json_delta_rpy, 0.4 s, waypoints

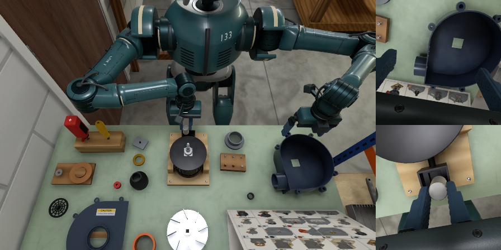R 302 -69 903, 17 0 -99, 1 -100 0, 23. L 371 329 992, 0 0 -100, 0 100 0, 110. Base. Camera 715 -49 1635, -50 -1 -87, -2 100 -1

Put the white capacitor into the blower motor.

{"right": {"position": {"x": -6.0, "y": 8.8, "z": -25.5}, "rotation": {"roll": 0.0, "pitch": 0.4, "yaw": 0.0}, "grip": 0.11}, "left": {"position": {"x": 0.0, "y": -0.1, "z": 0.0}, "rotation": {"roll": -0.7, "pitch": 0.1, "yaw": 0.4}}, "base": {"forward": 0.1, "left": 0.2, "turn_left": 0.0}}
